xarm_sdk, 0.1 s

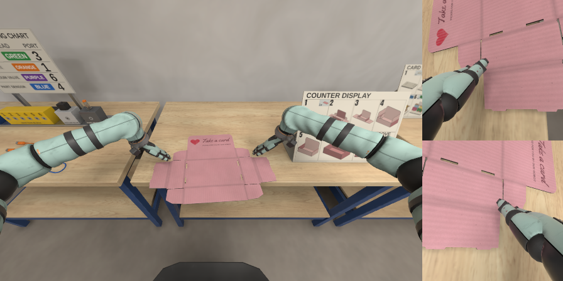R 522 -265 905, -27 -37 -89, 52 72 -45, 25, tips 46 87 63, 23 121 82, 4 129 85. L 485 249 904, -32 33 -89, -62 64 46, 25, tips 46 -87 63, 23 -121 81, 4 -129 86. Base. Head 0 37. Camera 145 0 1374, 71 0 -70, 0 -100 0
right.set_servo_cartesian([521.8, -264.8, 904.6, -152.9, -0.2, 144.0])
right.set_gripper_position(261)
right.move_thumb(46.3, 87.2, 62.6)
right.move_index(23.0, 120.5, 81.5)
right.move_middle(4.1, 128.5, 85.5)
left.set_servo_cartesian([485.2, 249.3, 903.9, 152.7, -0.1, -135.9])
left.set_gripper_position(260)
left.move_thumb(46.2, -87.5, 62.6)
left.move_index(22.7, -120.7, 81.1)
left.move_middle(3.6, -128.7, 85.8)
base.move(0.0, 0.0, 0.0)
head.move(0.1, 37.2)

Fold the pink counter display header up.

right.set_servo_cartesian([522.2, -264.8, 888.9, -153.0, -0.1, 144.1])
right.set_gripper_position(258)
right.move_thumb(46.7, 87.4, 62.8)
right.move_index(23.2, 120.0, 82.0)
left.set_servo_cartesian([485.5, 249.4, 888.3, 152.8, 0.0, -136.0])
left.move_thumb(45.7, -87.8, 62.8)
left.move_index(22.6, -120.7, 81.1)
left.move_middle(3.1, -128.1, 86.7)
base.move(-0.1, 0.0, 0.0)
